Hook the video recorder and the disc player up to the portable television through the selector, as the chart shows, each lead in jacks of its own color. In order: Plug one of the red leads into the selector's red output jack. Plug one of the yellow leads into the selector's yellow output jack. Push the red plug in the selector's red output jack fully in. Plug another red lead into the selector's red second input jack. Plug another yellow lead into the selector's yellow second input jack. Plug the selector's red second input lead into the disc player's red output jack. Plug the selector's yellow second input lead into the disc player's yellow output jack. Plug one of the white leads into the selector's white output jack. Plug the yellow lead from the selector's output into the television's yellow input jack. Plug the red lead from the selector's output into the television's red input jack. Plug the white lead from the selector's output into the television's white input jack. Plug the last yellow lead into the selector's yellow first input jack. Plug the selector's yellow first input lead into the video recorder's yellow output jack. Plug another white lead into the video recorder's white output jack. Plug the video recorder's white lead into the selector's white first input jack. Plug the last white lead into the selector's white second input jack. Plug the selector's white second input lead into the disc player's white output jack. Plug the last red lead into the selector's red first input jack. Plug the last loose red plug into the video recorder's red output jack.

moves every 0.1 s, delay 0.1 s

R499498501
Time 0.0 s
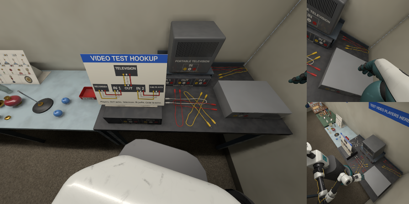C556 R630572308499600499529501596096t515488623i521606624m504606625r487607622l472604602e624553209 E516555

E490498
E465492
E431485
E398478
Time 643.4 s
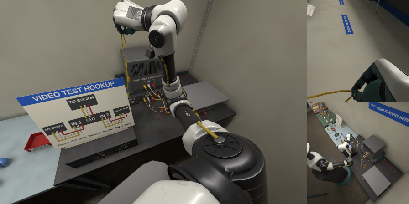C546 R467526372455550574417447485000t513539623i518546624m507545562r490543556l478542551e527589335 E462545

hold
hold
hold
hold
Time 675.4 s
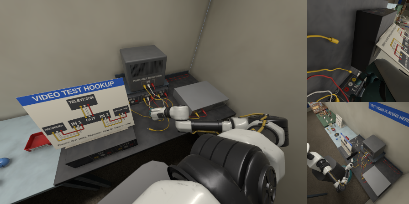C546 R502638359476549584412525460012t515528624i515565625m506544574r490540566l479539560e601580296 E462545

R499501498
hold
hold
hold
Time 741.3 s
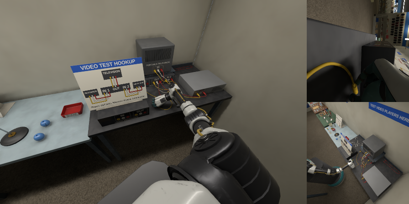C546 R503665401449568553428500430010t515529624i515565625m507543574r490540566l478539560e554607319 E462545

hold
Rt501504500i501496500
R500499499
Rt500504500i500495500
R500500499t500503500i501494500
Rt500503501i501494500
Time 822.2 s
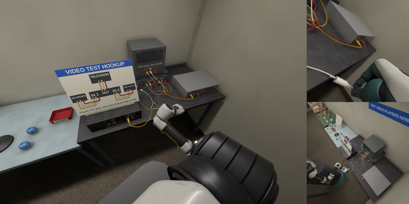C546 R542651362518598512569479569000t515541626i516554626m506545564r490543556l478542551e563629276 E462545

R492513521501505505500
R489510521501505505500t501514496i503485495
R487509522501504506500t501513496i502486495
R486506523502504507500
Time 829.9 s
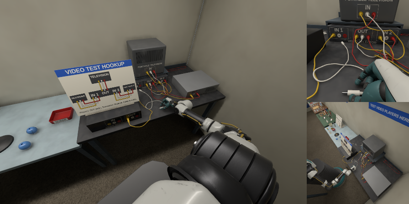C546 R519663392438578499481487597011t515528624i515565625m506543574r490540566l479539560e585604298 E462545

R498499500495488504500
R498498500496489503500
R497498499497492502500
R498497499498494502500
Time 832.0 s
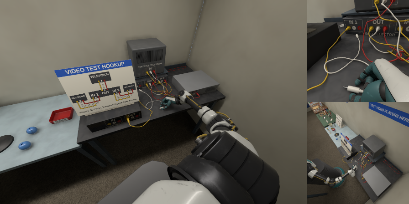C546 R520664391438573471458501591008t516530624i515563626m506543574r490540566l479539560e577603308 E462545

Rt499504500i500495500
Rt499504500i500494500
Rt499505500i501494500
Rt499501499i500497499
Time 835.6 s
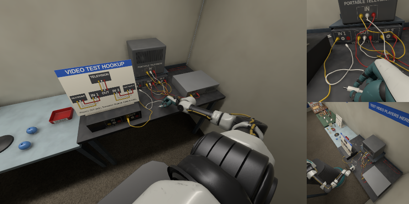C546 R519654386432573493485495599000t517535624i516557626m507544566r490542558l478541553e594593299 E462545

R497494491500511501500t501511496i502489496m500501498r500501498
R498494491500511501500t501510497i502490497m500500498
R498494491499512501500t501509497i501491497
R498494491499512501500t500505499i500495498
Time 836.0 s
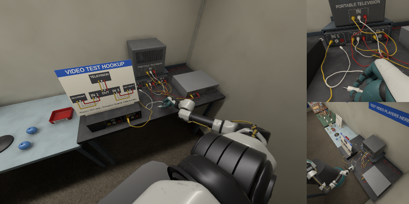C546 R518652384431572503500496600000t517536624i516557626m507545564r490543557l478542552e595596293 E462545

R498495491498512501500m500500501r500500501l501500501
R498495491498512500500m500500502r500499501l501499501
R498496492498512500500r500499501
R498496492498512501500
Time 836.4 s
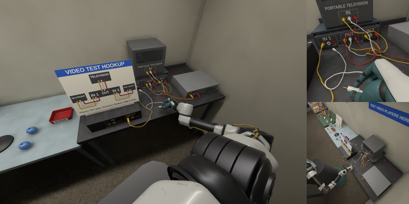C546 R518650381432572513516498599000t516536624i516557625m507545564r490543557l478541552e596597289 E462545

R499497492498512501500
R499496491498512501500
R498496492497512501500
R498496493497511501500
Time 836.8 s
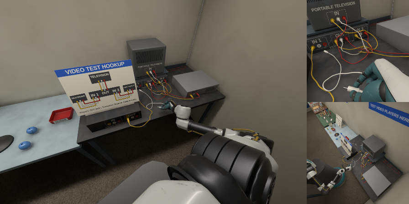C546 R518649378434572522533501594000t516536624i516557625m507545565r490542558l479541552e595600286 E462545

R497497493497511501500
R497498493497511502500
R497497493497512502500
R497497493497512502500
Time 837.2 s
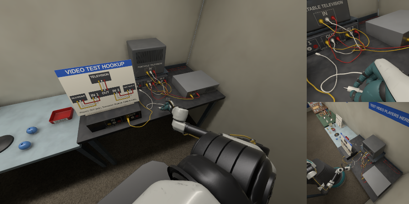C546 R518649375437571529547506588000t516536624i516557625m507545565r490542558l479541552e592606282 E462545

R497497493497511502500
R497498494497511503500
R497498494497511503500
R497499494497511503500
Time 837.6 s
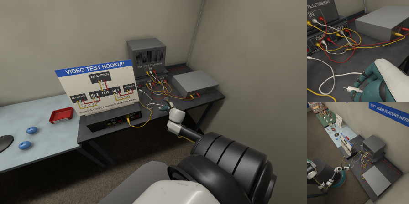C546 R517648373439571536560511579000t516536624i516557625m507545565r490542558l479541552e586613277 E462545

R497499494497511503500
R497499495497511504500
R497498495497511504500
R497498495496511504500
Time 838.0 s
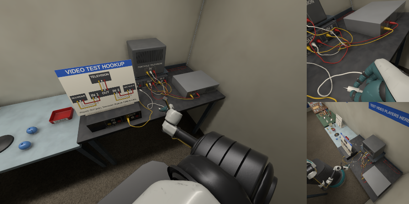C546 R517648371442569543571517568000t516536624i516557625m507545565r490542558l479541552e579620273 E462545

R496498494496511504500
R496498494497511504500
R497499494497511504500
R497499495497511503500
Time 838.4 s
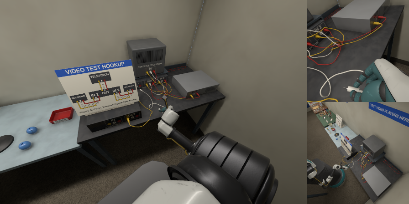C546 R516647369445568548579525556000t516536624i516557625m507545565r490542558l479541552e571626270 E462545

R497499495497511503500
R497499495497510504500
R498500495497509504500
R499499496497508503500
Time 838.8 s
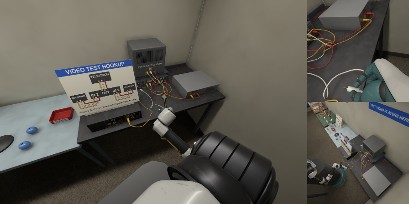C546 R516647368449567553585531542000t516536624i516557625m507545565r490542558l479541552e563630269 E462545

R499499497498506502500
R498498498499504501500
R498499499
hold
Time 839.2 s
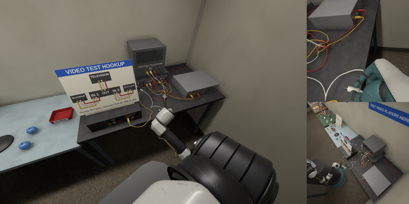C546 R516648366451567556587535534000t516536624i516557625m507545565r490542558l479541552e559631268 E462545

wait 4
R499499500
R498499500
hold
hold
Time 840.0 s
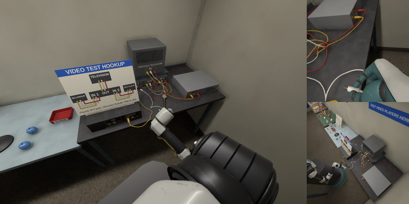C546 R516648367452567556587535533000t516536624i516557625m507545565r490542558l479541552e559631268 E462545

hold
B500502500
B503511500
B506524500
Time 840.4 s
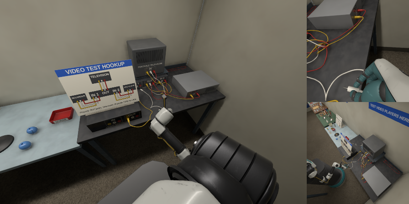C546 R515648367451567556587535533000t516536624i516557625m507545565r490542558l479541552e558632268 E462545

B510539500
B513551500
B515558500
B515562499
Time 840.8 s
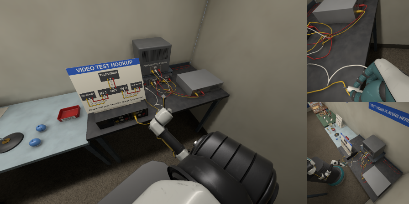C546 R514647366451567556587535533000t516536624i516557625m507545565r490542558l479541552e558632268 E462545

B515560499
B514554500
B512546500
B508533500
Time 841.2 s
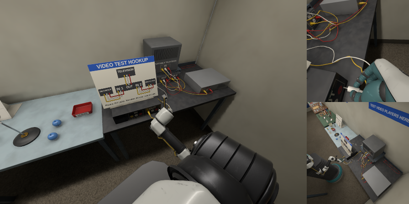C546 R516648367452567556588535533000t516536624i516557625m507545565r490542558l479541552e562632270 E462545

B504519500
hold
R504499501
hold
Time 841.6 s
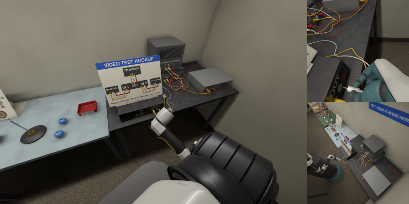C546 R516648367452567556588535533000t516536624i516557625m507545565r490542558l479541552e560631269 E462545

hold
hold
hold
hold
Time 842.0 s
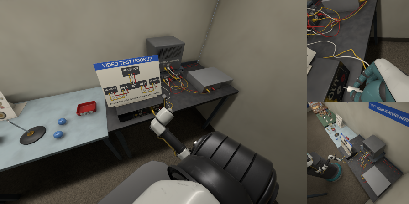C546 R515647367452567556587535533000t516536624i516557625m507545565r490542558l479541552e558631268 E462545

hold
hold
R499501500
R498503501
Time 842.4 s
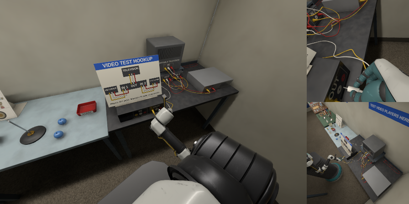C546 R515648367452567556587535533000t516536624i516557625m507545565r490542558l479541552e558631268 E462545

R497505501
R496506502
R497508502
R497509502
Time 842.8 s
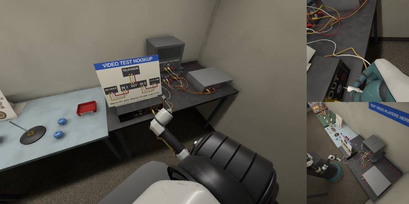C546 R515650368452567556587535533000t516536624i516557625m507545565r490542558l479541552e557632268 E462545

R497509503
R497508504
R496506505
R496504505
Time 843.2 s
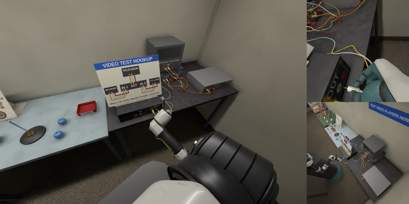C546 R514654369452567556587535533000t516536624i516557625m507545565r490542558l479541552e556632268 E462545

R496502504
R498501503
hold
hold
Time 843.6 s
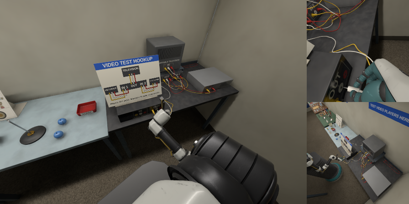C546 R513656371452567556587535533000t516536624i516557625m507545565r490542558l479541552e554633268 E462545

hold
R498498500
R497498501
R496499501
R497500501
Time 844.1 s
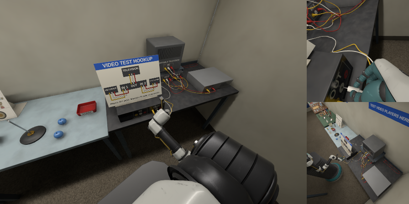C546 R512655371452567556587535533000t516536624i516557625m507545565r490542558l479541552e553633269 E462545

R498499502
R498498502
R498498502
R498498501
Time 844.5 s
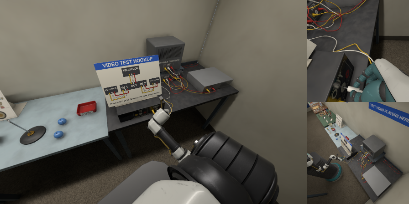C546 R512656372452567556587535533000t516536624i516557625m507545565r490542558l479541552e552633269 E462545

hold
R499498500
hold
hold
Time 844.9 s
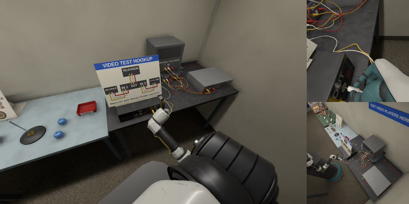C546 R512655372452567556587535533000t516536624i516557625m507545565r490542558l479541552e552633270 E462545

R499499500
R498499501
R498499503
R498499503
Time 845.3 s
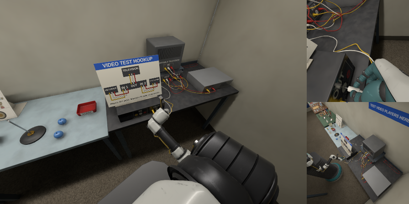C546 R511656373452567556587535533000t516536624i516557625m507545565r490542558l479541552e552633270 E462545

R498499503t501506498m500500501r500500501l500500501
R498499502t500504499i500498500
R498499502
Rt499501500i500497499
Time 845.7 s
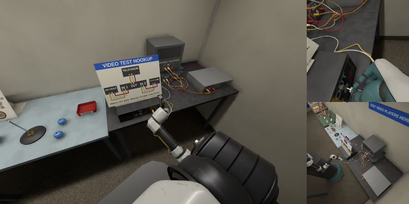C546 R511655374452567556587535533000t516540623i516554625m507545566r490542559l478541553e551633271 E462545

hold
Ri501496499
hold
Rt500502499
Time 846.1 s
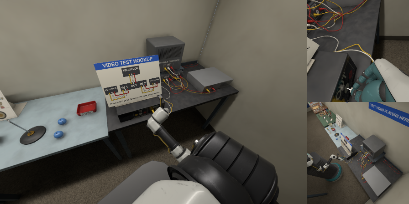C546 R511656374452567556587535533000t516540623i517552624m507545566r490542559l478541553e551633271 E462545

hold
Rt499499500i499501500m500499502r500499502l501500501
R499499499t499494501i498508501m499499505l500500503
Rt499490501i498512501m499501505r500497504l500500504
Ri499512501m500501504r500498504
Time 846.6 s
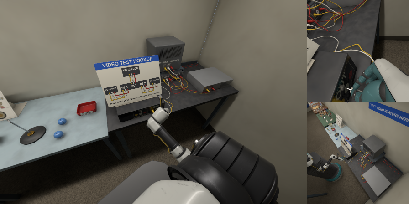C546 R511655374452567556587535533000t515538623i516554625m507544568r490541560l479541555e551633271 E462545

Ri499506500
Rm500500501r500500502l500500501
Rm500499501r500501502l500498502
R500499499
R500501498m500499501l500499501
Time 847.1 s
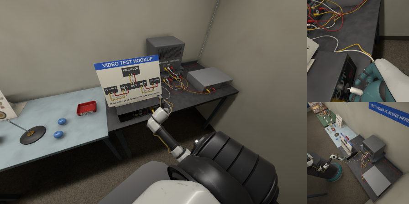C546 R511656374452567556587535533010t515529624i515564625m506545573r490539565l478540558e551633271 E462545

R499502498
R498503498l501500500
R498502498
R498502497
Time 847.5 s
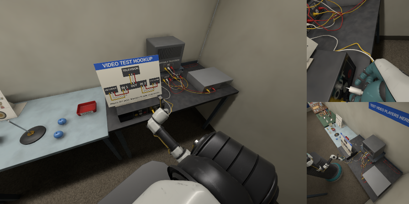C546 R511657373452567556587535533010t515529624i515564625m506544574r490540566l478539559e551633270 E462545

R499502497
hold
hold
hold
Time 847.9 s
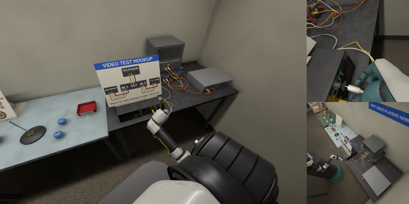C546 R511658373452567556587535533010t515529624i515564625m506544574r490540566l479539559e550634269 E462545

Rt500505500i500496500
hold
Ri500495500
Rt500504500i501495500
Rt500504500i501495500
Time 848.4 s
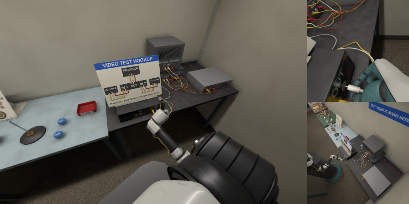C546 R511658373452567556587535533004t515534624i515560625m506544574r490540566l479539559e551634269 E462545

Rt500500499i500499500
Rt501505498i501495498r500500499
Rt501510497i501490496m500500497r500500497l500500498
Rt501512496i502488495
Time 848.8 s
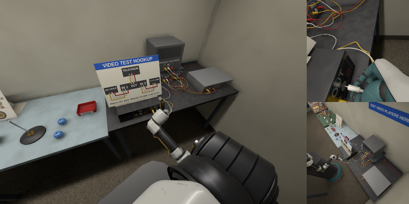C546 R511658373452567556587535533002t515534624i516558626m506544574r490540566l479539559e550634269 E462545

Ri502489496m500500497r500500497l501500497
Rt501512496i502489496m500500497r500500497
Rm500500497r500500497l501501497
Rm500500497r500500497
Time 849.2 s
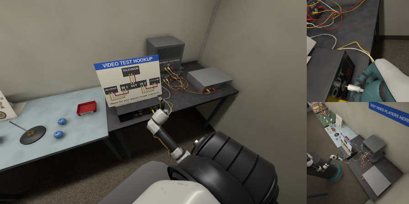C546 R511658373452567556587535533000t515536624i516557625m506544570r491540562l479539556e551634269 E462545

hold
Rm500500497r500501497l500500498
hold
Rm500500497l500500498
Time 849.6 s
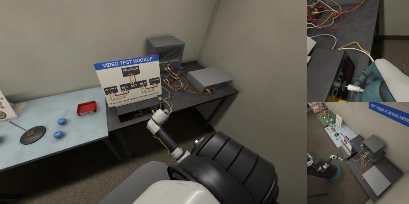C546 R511658373452567556587535533000t515536624i516557625m507544566r491540558l479540553e550634269 E462545

R499498500
R499497500m500501498r499501499l500501499
R499496500
R499495500
R499495500r500502499l500501499
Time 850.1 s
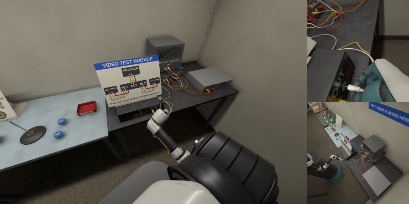C546 R511657373452567556587535533000t515536624i516557625m507545563r490541557l479541551e550634270 E462545

R498496501
R498497501
R498497501
R498497501
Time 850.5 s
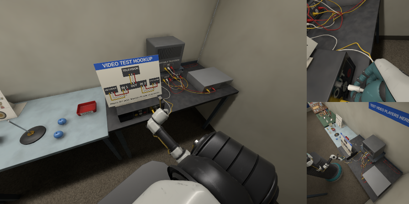C546 R511657373452568556588535533000t515536624i516558625m507545563r490543556l478542551e550634270 E462545

hold
R498498501
R499499500500500500500
hold
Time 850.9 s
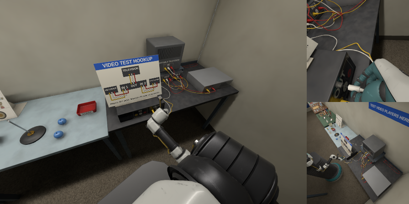C546 R511656373452568556588535533000t515536624i516558625m507545563r490543556l478542551e550634270 E462545

hold
hold
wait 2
Rt502513496i503486495
R498500501t502515495i503484494
